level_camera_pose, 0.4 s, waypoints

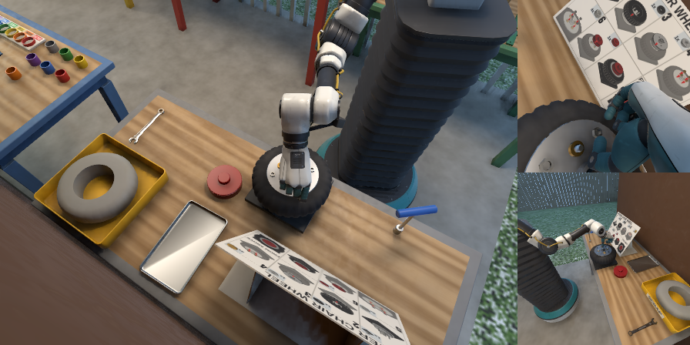R 98 760 401, 0 100 0, 3 0 -100, 14, tips 18 25 106, 18 67 107, 6 43 74, -10 40 66, -22 39 60. Base. Camera 887, -1 86 51, 100 1 0
R525690350500600500503500400014t500500500i500500500m500500500r500500500l500500500 B500500500

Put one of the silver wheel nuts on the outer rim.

R524692351500600500503500400000t500513496i502487494m500500497r500500497l501500497
